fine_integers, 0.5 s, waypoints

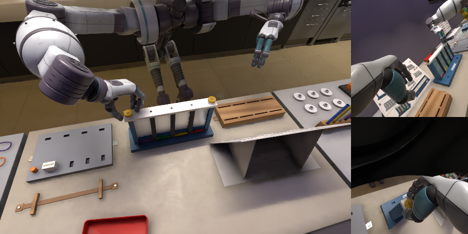R 699 -440 198, 0 4 -100, -41 91 3, 41, tips 22 27 153, 30 89 154, 6 88 155. L 682 124 243, 32 -32 -89, -62 64 -45, 31, tips 21 -32 153, 30 -83 155, 6 -84 155. Camera 1136 -459 669, -57 27 -78, 41 91 2
69938,-43999,19834,-6605,30607,545,4073,2158,2742,15329,3020,8861,15447,572,8849,15452,68192,12426,24337,-10846,26822,-6378,3104,2123,-3203,15315,3011,-8325,15454,585,-8370,15466

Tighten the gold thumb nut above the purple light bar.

69975,-43922,19858,-12238,29027,427,3201,2157,3242,15329,3020,8461,15447,572,8349,15452,68155,12423,24360,-10835,26825,-6406,3101,2143,-3189,15315,3009,-8330,15452,589,-8347,15465
